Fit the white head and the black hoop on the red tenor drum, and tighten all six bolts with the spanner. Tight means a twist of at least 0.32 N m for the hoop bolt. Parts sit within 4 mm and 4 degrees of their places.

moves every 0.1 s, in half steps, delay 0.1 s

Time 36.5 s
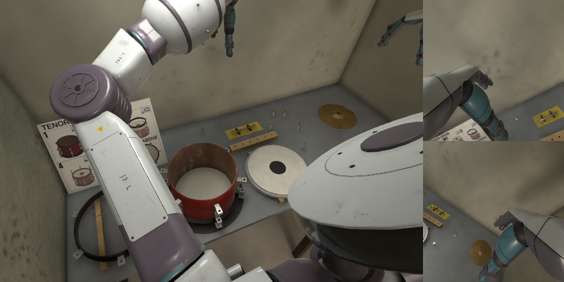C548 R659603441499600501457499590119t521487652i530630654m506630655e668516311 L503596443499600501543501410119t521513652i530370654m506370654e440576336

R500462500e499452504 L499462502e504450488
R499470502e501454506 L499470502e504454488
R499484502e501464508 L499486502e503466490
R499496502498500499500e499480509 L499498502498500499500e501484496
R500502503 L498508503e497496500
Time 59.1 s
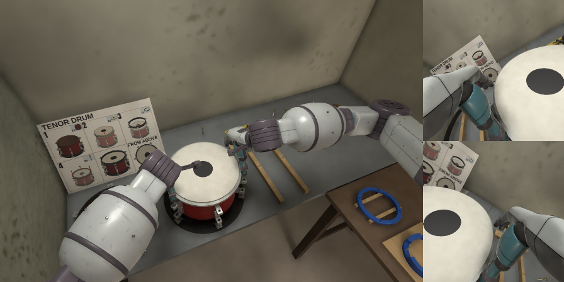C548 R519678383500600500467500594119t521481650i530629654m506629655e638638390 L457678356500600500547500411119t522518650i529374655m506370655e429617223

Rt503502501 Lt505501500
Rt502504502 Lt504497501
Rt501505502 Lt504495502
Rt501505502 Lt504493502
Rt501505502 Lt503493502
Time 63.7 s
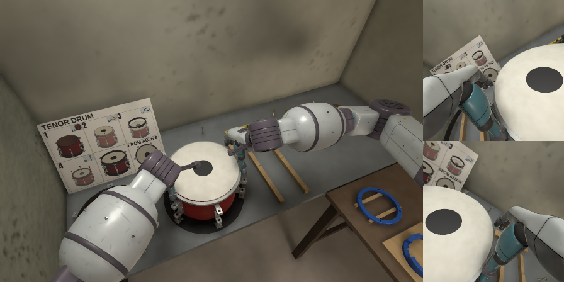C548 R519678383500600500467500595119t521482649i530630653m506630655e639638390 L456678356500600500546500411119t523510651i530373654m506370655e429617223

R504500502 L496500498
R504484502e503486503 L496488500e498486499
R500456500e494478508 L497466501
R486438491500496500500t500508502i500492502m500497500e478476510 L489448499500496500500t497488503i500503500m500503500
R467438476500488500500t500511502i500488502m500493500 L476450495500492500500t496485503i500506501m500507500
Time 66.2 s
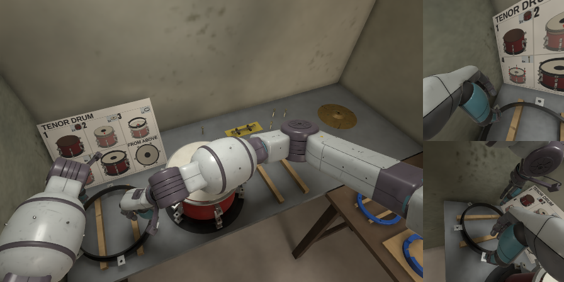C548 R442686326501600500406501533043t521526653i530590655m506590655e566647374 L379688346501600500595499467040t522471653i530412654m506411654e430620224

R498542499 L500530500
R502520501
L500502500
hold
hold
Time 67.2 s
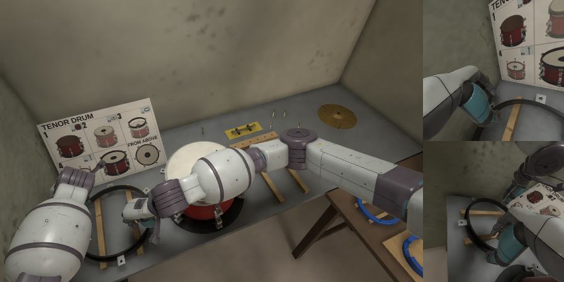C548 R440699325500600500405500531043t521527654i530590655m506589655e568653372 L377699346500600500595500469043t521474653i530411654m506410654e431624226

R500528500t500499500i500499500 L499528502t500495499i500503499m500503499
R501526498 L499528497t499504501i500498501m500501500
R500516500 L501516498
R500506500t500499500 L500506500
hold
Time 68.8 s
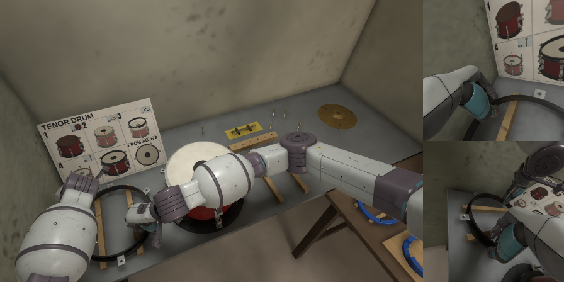C548 R440707325500600500405500531019t522538653i530579654m506576655e568656370 L377707346500600500595500469017t522461653i530426655m506423655e432628227

Rt500504500i500496500m500495500 Lt500495500i500506500m499500500
Rt500504500i500496500m500495500 Lt500495500i500506500m500499500
Rt500504500i500496500m500499500 Lt500495500i500506500m500498500
Rt500504500i500496500 Lt500495500i500502499
Rt499504500i500495500m500501499 Lt500499499i500503499m500501500
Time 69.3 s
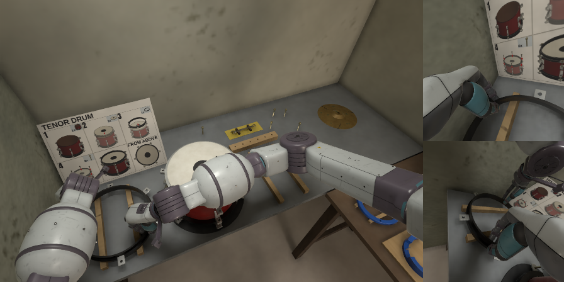C548 R440707325500600500405500531008t522544653i530573654m506572655e568656370 L377707346500600500595500469006t522454654i530433656m506425654e432628227

Rt499504500i500495500 Lt500491497i499508497m500503499
Rt500504500i500495500 Lt501483493i499515494m500506497
Rt500505500i500501500 Lt502477491i499518493m500507497
Rt500501499i500498499
Rt501509497i499492497m500497499 Li499517493
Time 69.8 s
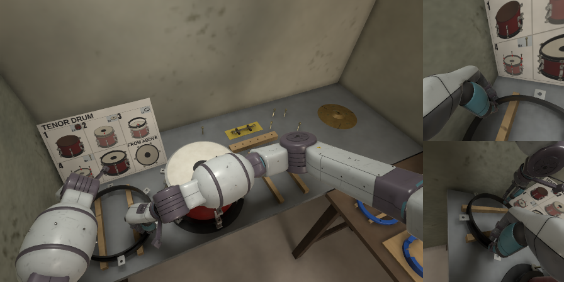C548 R440707325500600500405500531002t521548653i530569655m506572654e568656370 L377707346500600500595500469000t522452653i530434655m506430652e432628227

Rt502516494i499486495m500494498
Rt503521492i499483494m501492497
hold
R502496501 L500496500
R500482500i500484493 L500482500
R500462500t502520492 L500462500
R500440500m500494497e490470511 L498440499e494466495
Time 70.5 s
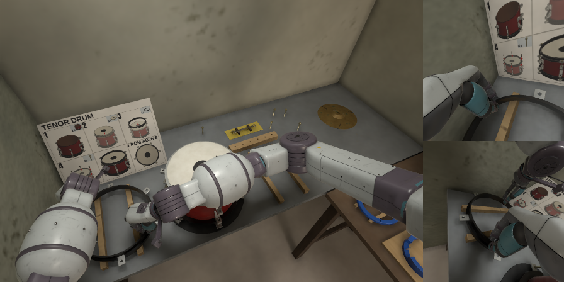C548 R440707325500600500405500531000t521551653i530568655m506570654e568656371 L377707346500600500595500469000t521452653i529434655m506432651e432628227

R503428499e490462513 L501428498e492460494
R501414498e487458514 L501412498e491458491
R503406499e484456515 L501404498e491458491
R500400500e483452514 L500398500e492454494
R502398501e483450512 L502396501498502499500e493454497
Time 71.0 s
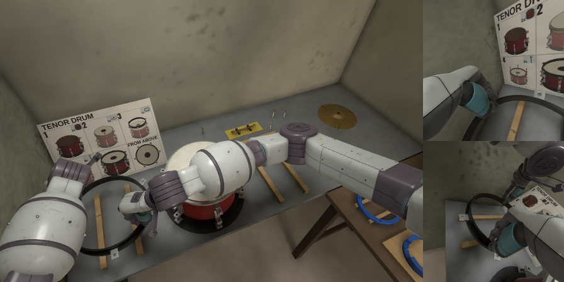C548 R440687325500600500405500532000t522550653i531568655m506570654e566647374 L377687346499600501595501469000t521452653i529434655m506432651e429618225

R512400503e491450515 L509398504e496456500
R525408507e504454520 L524406509e497460503
R552434520e535470529 L552430520e499470511
R578462532e565486537 L578458532e504482520
R594488539499500497500e585498540 L592486539e505494527
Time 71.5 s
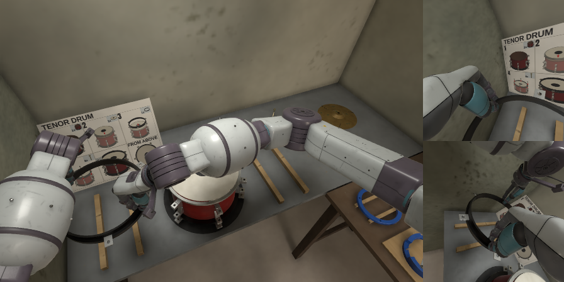C548 R445663327499600500405499531000t522551653i531568655m506570654e567635379 L382664348500600501595501469000t521452653i529434655m506432651e428608225

R596496540e593500537 L596492540e507496532
R595500538e597500534 L597498538e510500536
R593498537e598498530 L595500538e510500540
R593498537e600494527 L595502538e513500543
R595500538e604494522 L597500538e514502546
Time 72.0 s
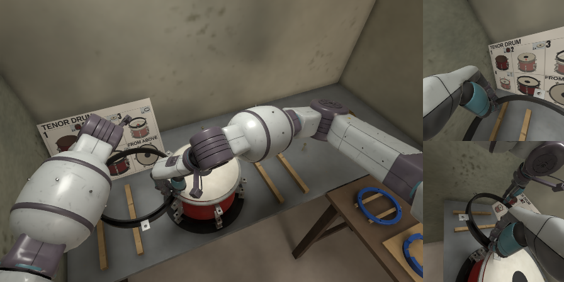C548 R470662337500600500405500531000t522551653i531568654m506570654e591635388 L406662358499600500595501469000t521452653i529434655m506432651e430607233

R597500538e609490517 L599500539e517502550
R597500538e612488515 L599500539e518502552
R596500536e615484509 L599500539e519502555
R596500536e617482504 L597500538e522502557
R595498538e620476498 L595500538e524502557
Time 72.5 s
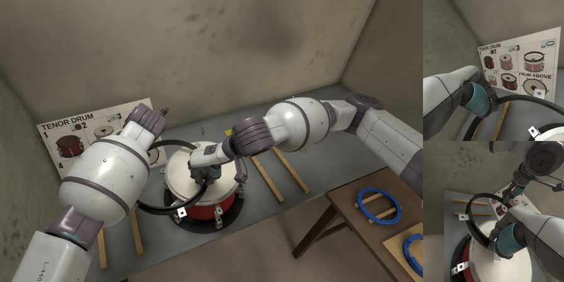C548 R492662346500600500405500531000t522551653i531568654m506570654e620633392 L429662367499600500595501469000t521452653i529434655m506432651e434608245

R593500537e619474491 L591498536e524500557
R585502531e609474489 L584500533e527502552
R571502527e593474486 L569500528e524502544
R547510517 L546510519e517506530
R523518508 L522520510e508512515
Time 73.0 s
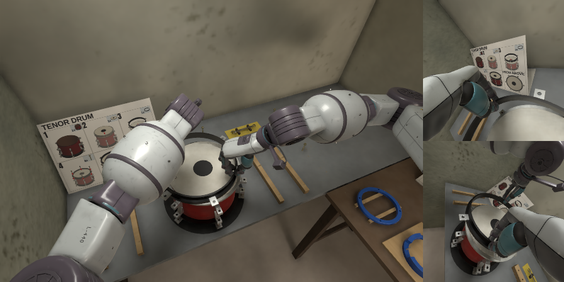C548 R517663356500600500405500531000t522551653i531568655m506570654e648627390 L454663377499600500595501468000t521452653i529434655m506432651e441608259

R506514501 L505518503t501480492i500518492e504510506
R500506500 Le500504500
hold
hold
R504504500 L502504501
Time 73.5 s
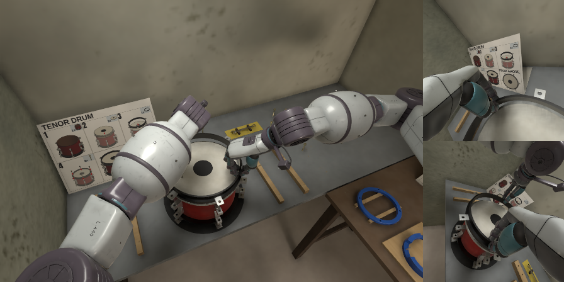C548 R520666358501600500405501531000t522551653i531568655m506570654e653627389 L457666378500600500595500469000t522452653i531434655m506432651e442610261

R504510500 L504512502
R503514499 L502516501
R503512499 L500512500
R503512499 L501510498
R503510499 L501510498
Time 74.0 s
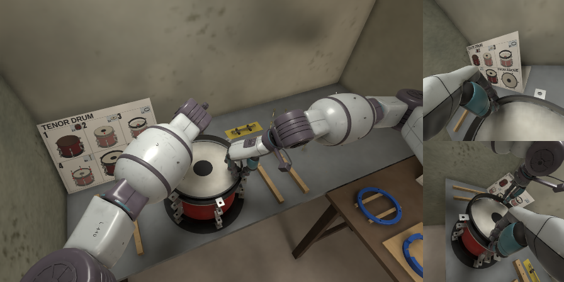C548 R520668358500600500405500531000t522551653i531568655m506570654e653628389 L458668379500600500595500469000t522452653i531434655m506432651e442612261

R501510498 L500508500
R500510500 L498508499
R500508500 L498506499
R499504497 L499506497
R499502497
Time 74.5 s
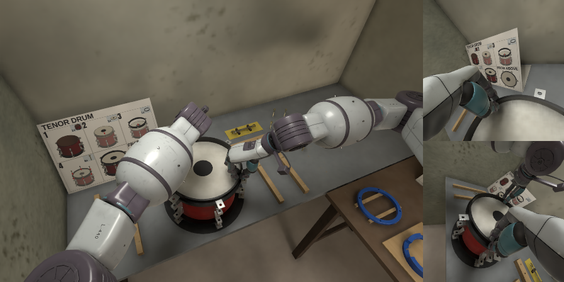C548 R521671358501600500405501531000t522551653i531568655m506570654e654629389 L458671378500600500595500469000t522452653i531434655m506432651e443614261

R501504498 L499506497
hold
hold
R500500500 L497502501
R498498499 L498500499
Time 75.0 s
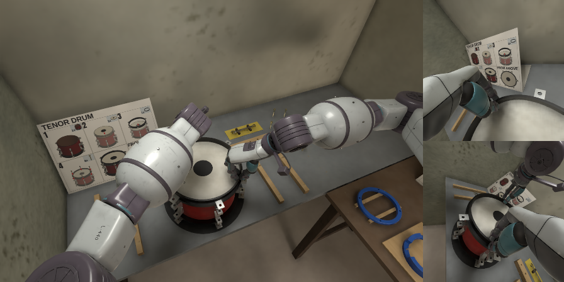C548 R520672357500600500405500532000t522551653i531568654m506570654e654629388 L458672378500600500595500469000t522452652i531434655m506432651e442614261

L498498499
Le499492497
L498500499
hold
hold
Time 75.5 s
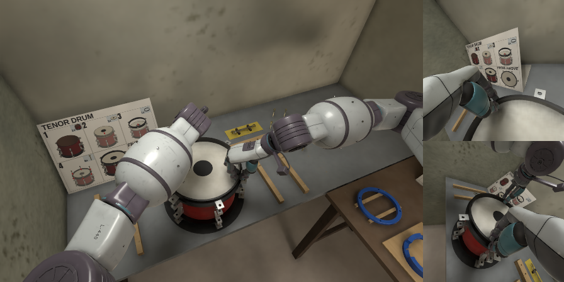C548 R520671357500600500405500531000t522551653i531568654m506570654e653629389 L457672378500600500595500469000t522452652i531434655m506432651e442613261

hold
R501500498t501510496i499492497m500497498 L500502500t501490497i499509497
Rt499500500i500499500m500499500 Lt501500500i500501500
Rt500499500i500501500m500501500 Lt500501500i500499500m500499500
hold
Rt500500499i500501500m500501500 Lt500501499i500499499m500498500
Rt500499500i500501500m500501500 Lt500501500m500498500
Rt500495500i500505500m500505500 Lt500505500i500495500m500494501
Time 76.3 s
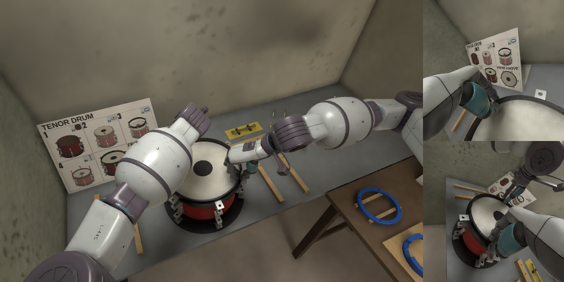C548 R520671357500600500405500531002t522549653i531570655m506572654e653629388 L457672378500600500595500468002t522454653i531432655m506431651e442613261

Rt500489500i500511499m500509500 Lt499511501i499487500m500489502
Rt500487500i499516499m500512500 Lt499516501i499486500m500485503
Rt500488500i499516499m500510500 Lt499518501i499488500m500488502
Ri499506500 L500502500t499516500i500494500
Ri500500501m500501501 Lt499512500i500498500
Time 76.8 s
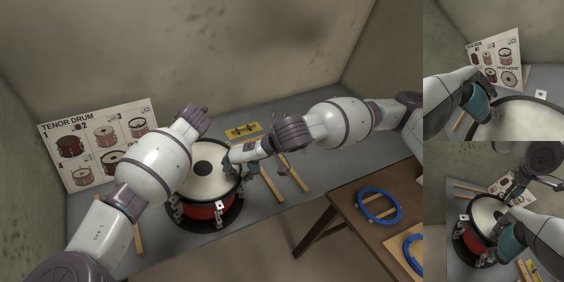C548 R520671357501600500405501531031t521535653i530587654m506585654e653629388 L457672378500600500595500468033t521469653i530417655m506415654e442613261

R499500502i500497501 Lm500501501
Rm500498500 Lt500503500m500502500
Rt500499501i500498500 Lt500499500
hold
Lt500496501
Ri499499500 Lt501495501
Lt501494500
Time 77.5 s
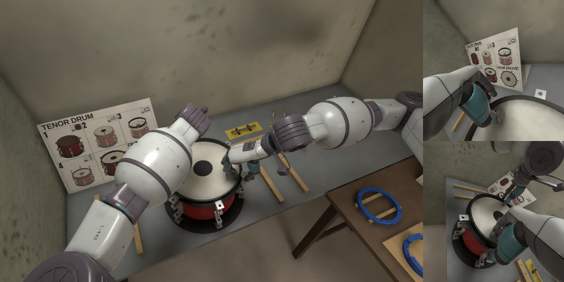C548 R520671357500600500405500531032t521532654i530584655m506584654e653629388 L457672378500600500595500468040t521476653i530416655m506416654e442613261

Lt501494500
Lt501494500
Lt501495500
Lt500495500
Lt500496499
R500496500i501500500 L497498501
R500486500 L498488499
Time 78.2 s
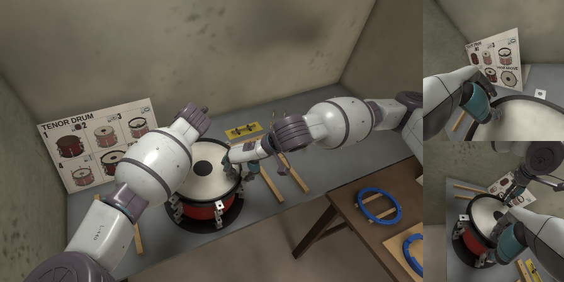C548 R520671357500600500405500531032t521532654i529584655m506584654e653629388 L457671378500600500595500468032t521468654i530416655m506416654e442613261

R500476500 L500476500
R500472500 L500470500t500502500
R500468500i500501500 L500466500
R500458500 L500458500e497474501
R499452502e495478506 L500454500e497470501
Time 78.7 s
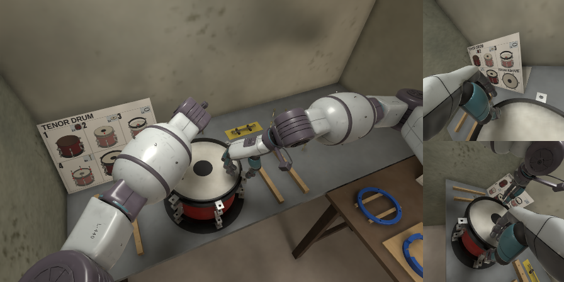C548 R520666357501600500405501531032t521532654i530584655m506584654e653627389 L457666378500600500595500468031t522467653i530416655m506416654e442611261

R500456500e495478506 L500456500e498474499
R500468500 L500468500
R498488499500500500500 L501488498
hold
hold
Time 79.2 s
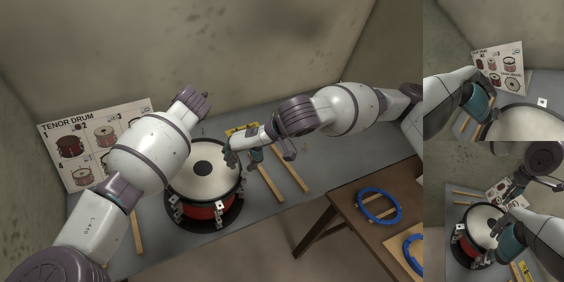C548 R520656357500600500405500531032t521532654i530584655m506584654e651623390 L457657378500600500595500468032t521468653i530416655m506416654e442606261

R500500500
Rt500499500i499502501
Rt500489502i498513503m500491495
Rt500473502i496525502m501477474
Rt501465500i494537498m502470451
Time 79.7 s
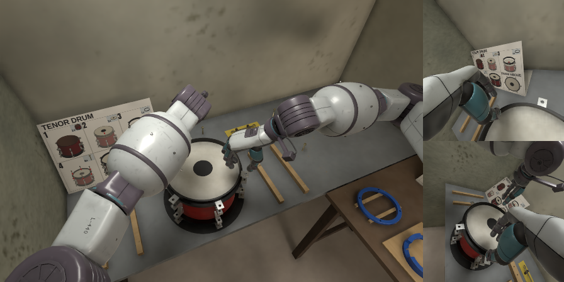C548 R520656357500600500405500531035t521530654i529588656m506582653e651623390 L457657378500600500595500468032t521468653i530416655m506416654e442606261

Rt500466497i493533496m502481449
Rt500477496m501493465
hold
Rm500500495
hold
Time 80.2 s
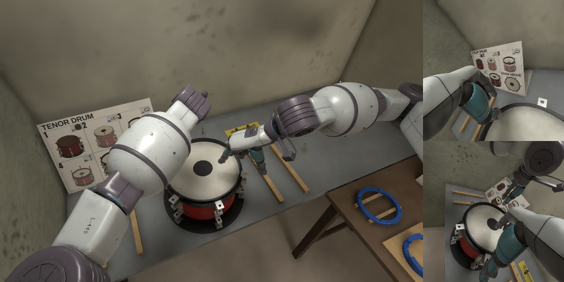C548 R520656357500600500405500531082t521487652i522625654m508554594e651623390 L457657378500600500595500468032t521468653i530416655m506416654e442606261

hold
R512508526t501502500i500497500 L474508490
R528516555499502502500t500505501i499494500 L446518479
R540524576t500508501i500492500 L422530468e473512450
R545526587501502503500t500510501i500494499 L414532462e472512443
R548528595t500511501i500496498 L407534459e473514439
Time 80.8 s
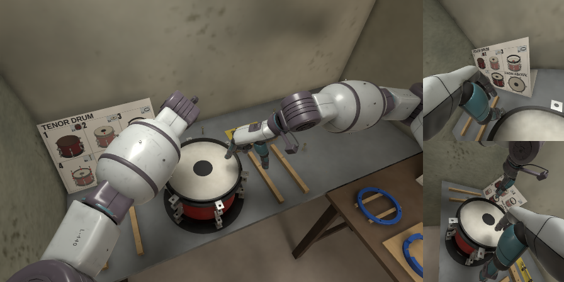C548 R525659367500600500405500532074t522491653i521616656m508554593e661621388 L448660374500600500595500468032t522468653i530416655m506416654e439607255

R549528598501502503500t500511500i500495499 L404534460e475514440
R548532597t500511500i500493499 L404536460500498500500e478514443
R548532595501502503500t500511500i500491500 L404538460e481516445
R548528595t500511500i500490500 L403534462e483514446
R551532594t500511500i500489500 L404536460e486514449
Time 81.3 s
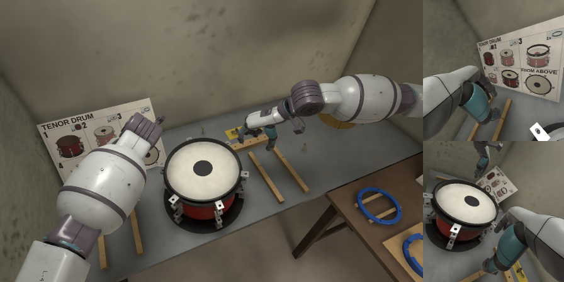C548 R536667389498600500406498533054t522506653i522607654m508554593e678615381 L426669364500600499595500469032t522468653i530416655m506416654e433611240

R550534596502502501500t500510500i500489500 L403538457e487516452
R549530598501502503500t500510500i501489500 L404532460e490512456
R548534595501502503500t500509500i501489500 L405538458e492514461
R548530597t500509500i501488500 L406536461502498501500e493512468
R548530597502502501500t500509500i500495500 L409534464e495510469
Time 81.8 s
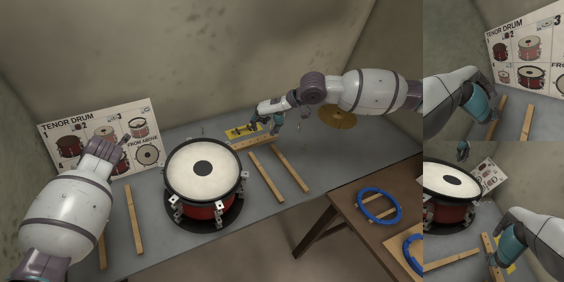C548 R550675417496600501406496534029t522523653i522590655m508554593e686612376 L398679352500600499595499469032t522468653i530416655m506416654e430614229

R549530598502502501500t500510500i500495500 L419532467
R550530596501502503500t500502499i500496499 L435522474
R550530596501502503500t501510497i502486497m500500497 L454516481
R550532596502502501500t500501500i500499500m500501500 L476508489
R547534593502502501500t500502500i500500501m500501500
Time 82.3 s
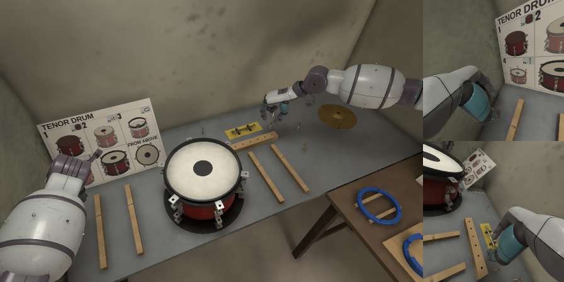C548 R562683442494600501407494535013t522533652i523579654m508554593e686613376 L379686345500600500595499470032t522468653i530416655m506416654e429617224

R542536581504502502500t500510498i501492498m500500498
R532540564t500499501i500503501m500500501
R520546538502502501500t499499501e486512507 L500500500
R506544516m500500502
R501526503
